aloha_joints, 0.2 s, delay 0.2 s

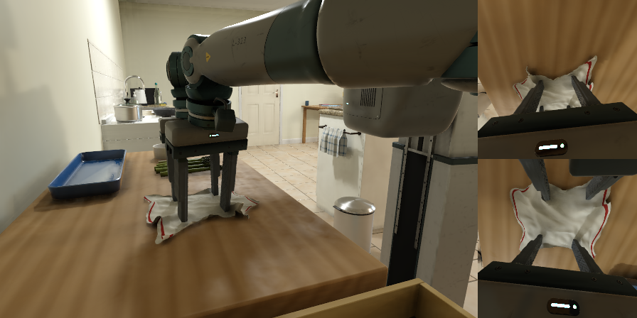R joints 91 -3 -98 80 -87 82 -21, 576 143 13, 0 0 -100, 97 24 0, 77. L joints 83 56 -87 117 86 -78 -6, 554 253 21, 8 -19 -98, 92 39 0, 73. Torso joints 677. Base. Camera 539 742 235, -10 -96 -24, -99 11 -2
[1.454, 0.977, -1.518, 2.038, 1.508, -1.356, -0.113, 0.57, 1.595, -0.051, -1.710, 1.396, -1.525, 1.437, -0.370, 0.60, 0.677, 0.000, 0.000, 0.000]

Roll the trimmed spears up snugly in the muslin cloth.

[1.444, 0.974, -1.522, 2.032, 1.499, -1.348, -0.115, 0.57, 1.588, -0.054, -1.713, 1.386, -1.525, 1.434, -0.378, 0.60, 0.677, 0.000, 0.000, 0.000]
